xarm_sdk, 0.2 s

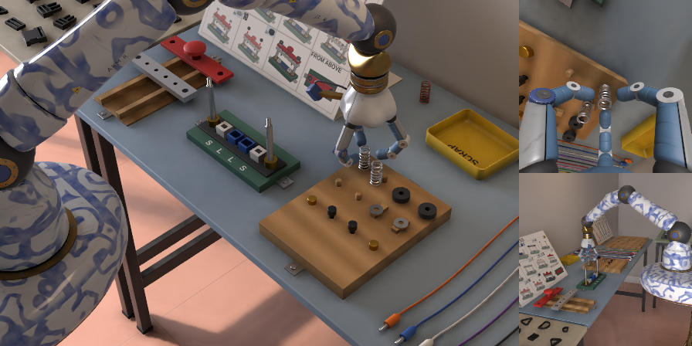R 607 -171 55, 0 0 -100, 100 -2 0, 35, tips 0 -26 132, 22 12 132, -22 12 133. Base. Camera -204 -871 988, 47 57 -67, 74 -67 -5
arm.set_servo_cartesian([607.4, -171.1, 54.8, 179.8, 0.1, 89.0])
arm.set_gripper_position(208)
arm.move_thumb(0.0, -25.7, 132.1)
arm.move_index(21.9, 12.4, 132.1)
arm.move_middle(-22.1, 12.2, 132.5)
base.move(0.0, 0.0, 0.0)

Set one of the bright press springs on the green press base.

arm.set_servo_cartesian([607.2, -171.2, 55.1, 179.7, 0.1, 89.0])
arm.set_gripper_position(137)
arm.move_thumb(0.0, -17.7, 132.1)
arm.move_index(14.9, 8.4, 132.1)
arm.move_middle(-15.1, 8.2, 132.5)
base.move(0.1, 0.1, 0.0)
